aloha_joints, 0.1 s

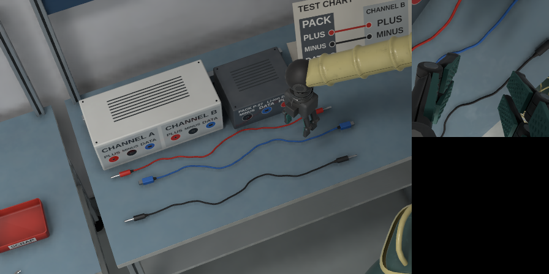R joints 159 27 21 116 -39 -60 123, 628 -230 159, -2 -4 -100, -100 -4 2, 57. Torso joints 505. Camera -40 609 1850, 42 -31 -85, -68 -73 -7
[2.773, 0.466, 0.366, 2.018, -0.685, -1.047, 2.148, 0.50, 0.505]

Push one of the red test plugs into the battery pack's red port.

[2.754, 0.471, 0.262, 2.006, -0.711, -0.984, 2.253, 0.50, 0.506]
